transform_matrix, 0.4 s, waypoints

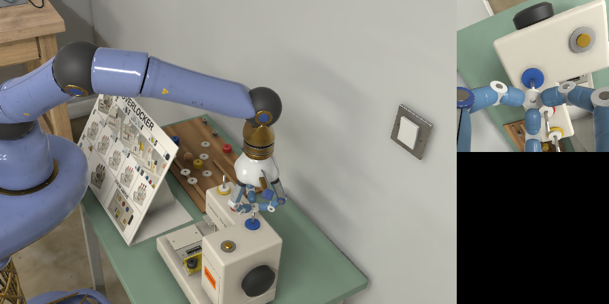R 343 -486 261, 1 0 -100, -45 89 -1, 18, tips 0 -18 132, 16 9 132, -13 7 133. Base. Camera -288 -1024 1037, 57 56 -61, 72 -69 4
matrix: -0.895 -0.447 0.013 0.343 -0.447 0.895 -0.002 -0.486 -0.011 -0.007 -1.000 0.261; gripper: 0.018; thumb: 0.000 -0.018 0.132; index: 0.016 0.009 0.132; middle: -0.013 0.007 0.133
base: 0.000 0.000 0.000

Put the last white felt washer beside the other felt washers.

matrix: -0.895 -0.447 0.015 0.345 -0.447 0.895 -0.002 -0.487 -0.012 -0.008 -1.000 0.232; gripper: 0.003; thumb: 0.000 -0.013 0.129; index: 0.009 0.005 0.128; middle: -0.007 0.004 0.128
